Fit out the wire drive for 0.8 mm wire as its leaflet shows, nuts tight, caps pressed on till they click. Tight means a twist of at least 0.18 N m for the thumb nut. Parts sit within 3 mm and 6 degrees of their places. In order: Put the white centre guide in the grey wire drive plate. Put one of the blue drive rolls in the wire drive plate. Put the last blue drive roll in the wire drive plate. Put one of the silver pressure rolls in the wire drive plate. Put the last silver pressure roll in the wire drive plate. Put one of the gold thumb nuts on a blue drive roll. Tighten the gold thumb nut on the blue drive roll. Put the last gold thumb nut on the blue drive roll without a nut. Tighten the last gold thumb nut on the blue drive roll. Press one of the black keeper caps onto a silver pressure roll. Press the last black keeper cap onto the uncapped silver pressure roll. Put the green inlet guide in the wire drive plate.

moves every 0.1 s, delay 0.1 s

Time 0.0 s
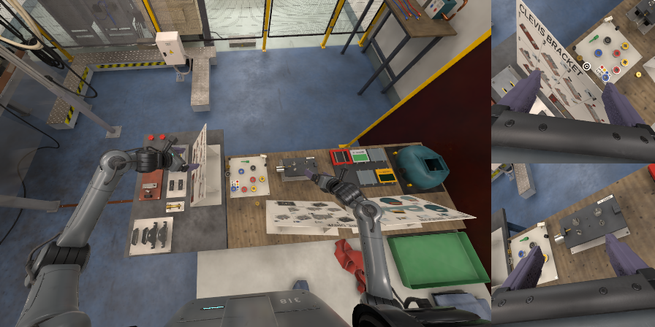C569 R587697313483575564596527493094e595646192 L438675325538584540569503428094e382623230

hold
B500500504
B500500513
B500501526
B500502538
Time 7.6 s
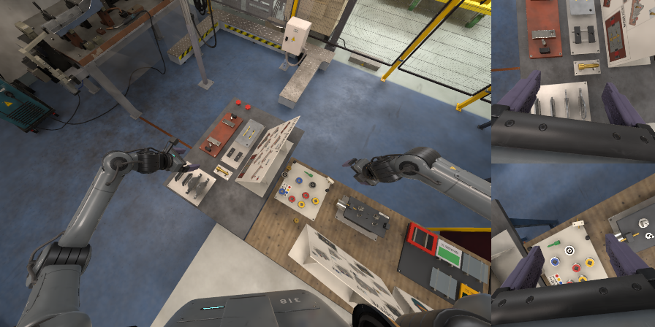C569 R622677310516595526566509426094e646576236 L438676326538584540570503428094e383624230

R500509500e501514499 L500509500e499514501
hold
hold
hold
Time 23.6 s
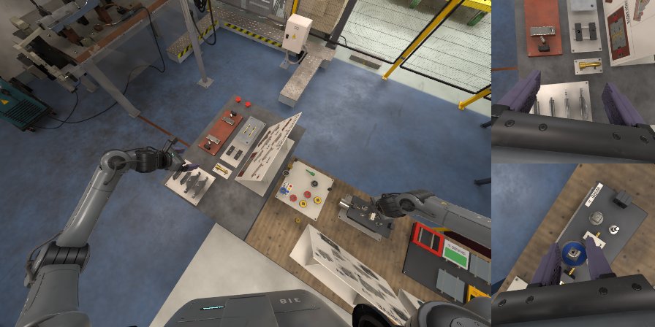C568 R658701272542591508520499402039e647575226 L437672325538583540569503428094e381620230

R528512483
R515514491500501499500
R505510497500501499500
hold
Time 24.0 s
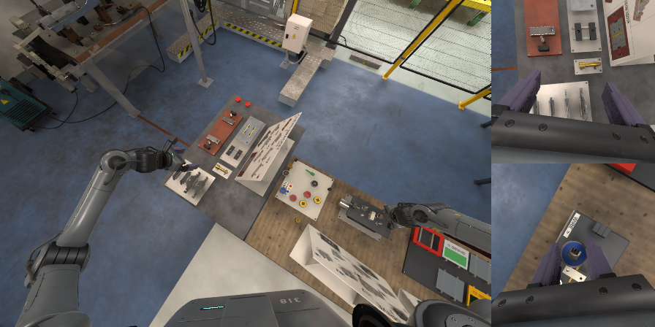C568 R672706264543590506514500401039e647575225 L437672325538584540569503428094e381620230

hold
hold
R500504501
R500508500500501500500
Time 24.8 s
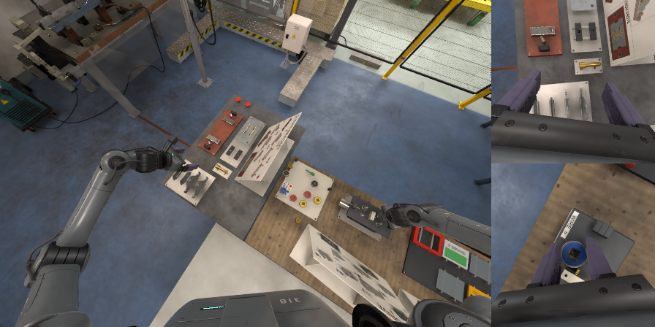C568 R672711264543590506513500401039e646579228 L437672325538584540569503428094e381620230

R500507500
R500506500
R500505500
R500504500
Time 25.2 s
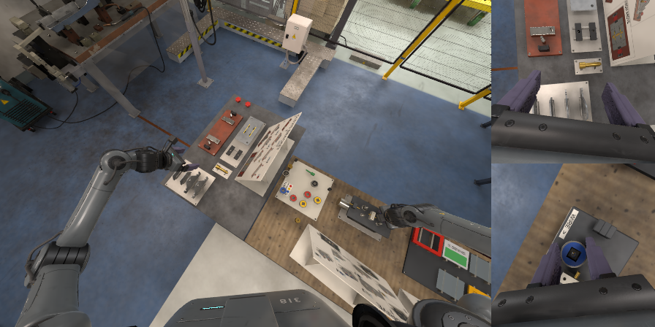C568 R672714264543590506513500401039e645581229 L437672325538584540569503428094e381620230

hold
hold
R500502500500500500514
R500502500500500500506
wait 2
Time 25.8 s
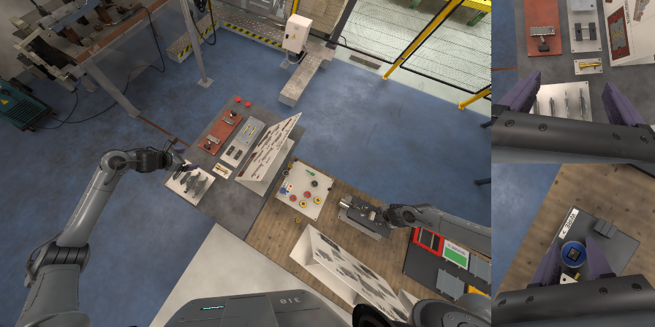C568 R672714264543590506513500401041e645581229 L437672325538584540569503428094e381620230

hold
hold
hold
hold
hold
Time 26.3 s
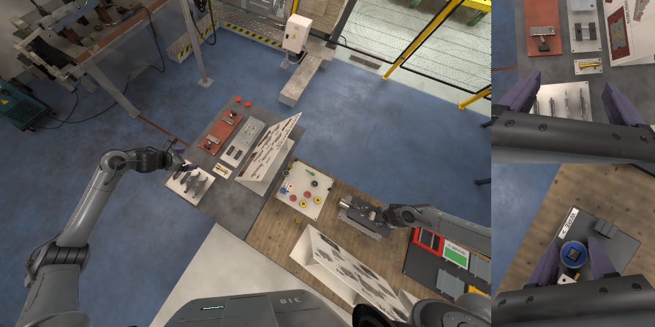C568 R672715264543590506513500401045e645582229 L437672325538584540569503428094e381620230

hold
R499490499
R495480500500499500507
R483476504499496501500
R468477508499493502500
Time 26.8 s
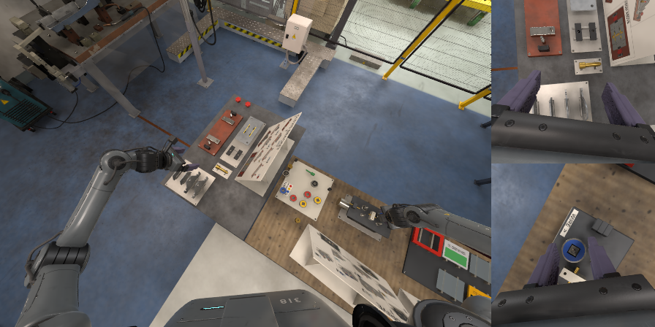C568 R668707264542590506516500401045e647576226 L437672325538583540569503428094e381620230

R457482510499490502500
R452488511499489502500
R448493512499489502500
R448496513499488502500
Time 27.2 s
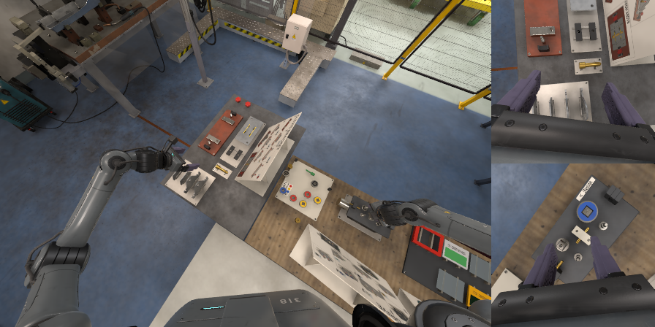C568 R647701269538592512531499405052e647574225 L437672325538584540569503428094e381620230

R448498513499487502500
R448500513499487502500e495511518
R448501513499487501500
R449501515500487501500
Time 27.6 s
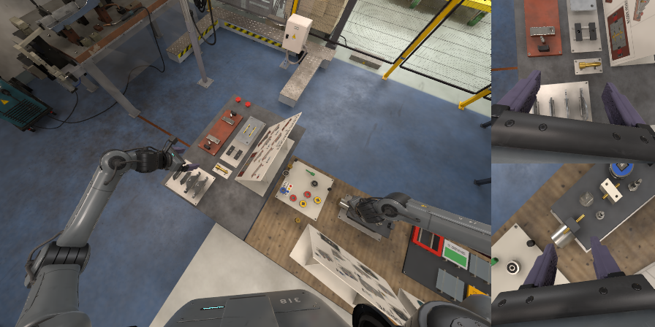C568 R624700275533593518550499413052e645579232 L437672325538584540569503428094e382620230

R449504512500486501500
R448504513500486501500
R448505514500486501500
R449506514500486500500
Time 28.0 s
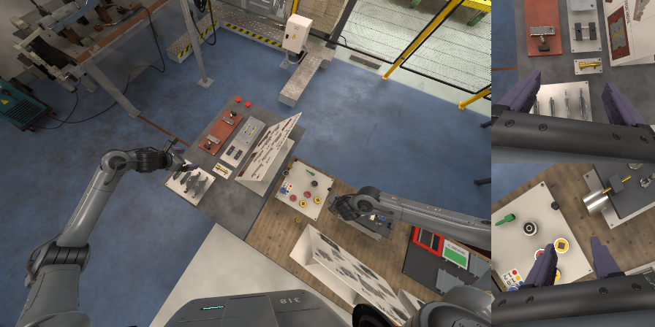C568 R601702281527593524568500426052e640588243 L437672325538584540569503428094e382620230

R450507514501487500500e478522531
R449508515501487500500
R450510515501487500500
R450512515501488500500
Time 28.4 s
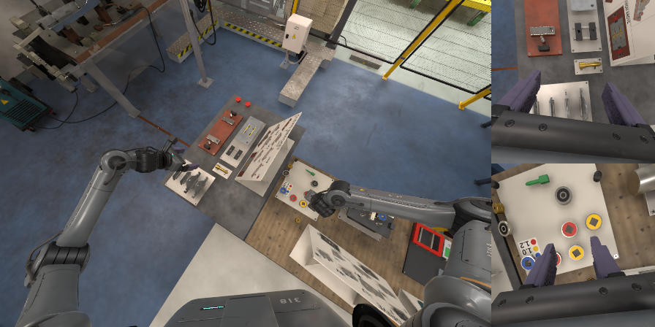C568 R578706288522593531581500442052e629598256 L437672325538584540569503428094e381620230

R452515515501488499500
R453518516502489499500
R458524516502490499500e465518522
R467528516501491499500
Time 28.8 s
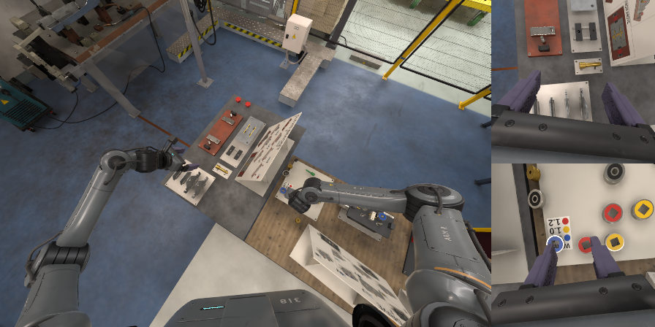C568 R558714295517592536590500456052e613608266 L437672325538584540569503428094e381620230

R481525514501494500500
R494521509501497500500
R501512504500498500500
hold
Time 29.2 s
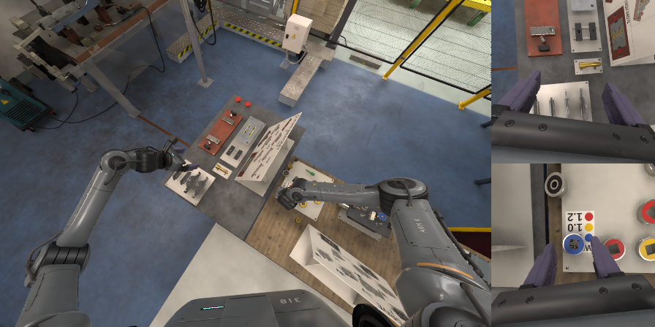C568 R553724299516591538593499462052e606612270 L437672325538584540569503428094e382620230

hold
hold
R501505503
R502511505
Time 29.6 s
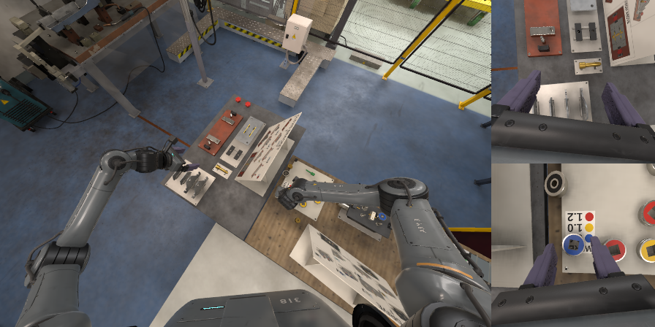C568 R553724299515591538593500463052e606612270 L437672325538584540569503428094e381620230

R502513505
R502512504
R501509503
R500506501
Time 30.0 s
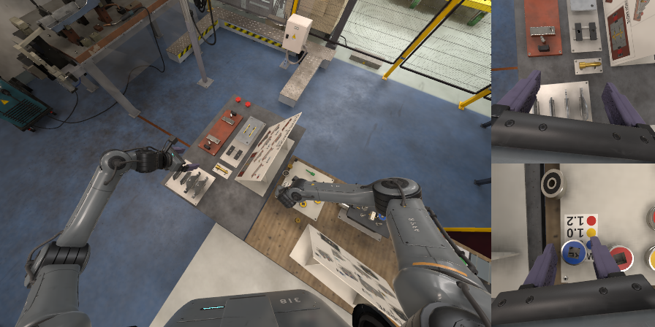C568 R554730302516591538593500463052e603614270 L437672325538584540569503428094e382620230

R500503500
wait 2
R500500500500500500460
R500500500500500500460
R500500500500500500460
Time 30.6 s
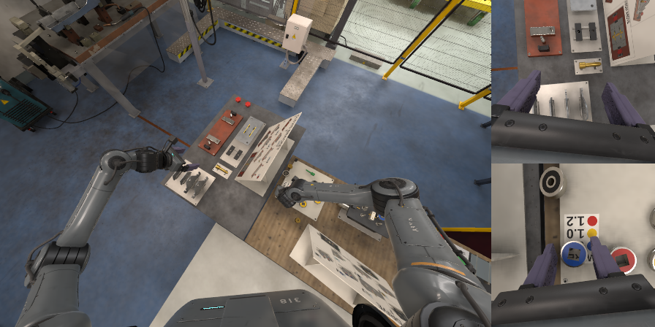C568 R554730302515591538593500463052e603614270 L437672325538584540569503428094e382620230

hold
R500500500500500500460
R500500500500500500490
R500500500500500500490
R500500500500500500490
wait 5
R501489500
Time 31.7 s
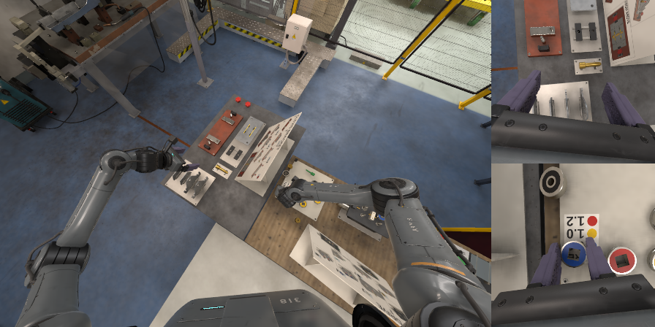C568 R554730302515591538593500463038e603614270 L437672325538584540569503428094e382620230

R503477499
R513468498
R525463495500499500500
R537467491500498500500e539468488
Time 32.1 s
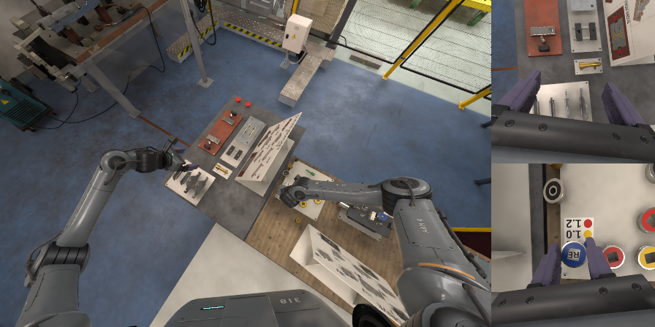C568 R557719301515591538593500463038e613606268 L437672325538584540569503428094e382620230

R544473489500497500500
R547479487500497500500
R549483487500497500500
R550486487500497500500
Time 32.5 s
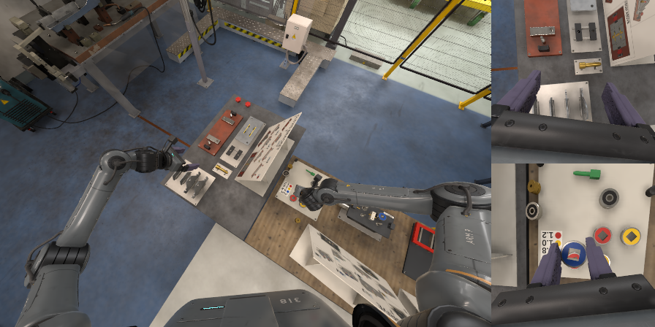C568 R577708296514591538594500467038e631592257 L437672325538583540569503428094e381620230

R550488487501497500500
R551491487501497500500
R551492487500497500500
R552493487500497500500
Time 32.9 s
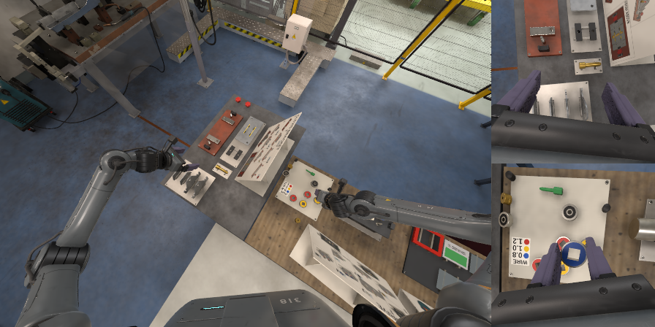C568 R600703290512591539596500471038e643581238 L437672325538583540569503428094e381620230

R552495487501498500500
R552496486501498500500
R552497487500497500500
R552499487500497500500
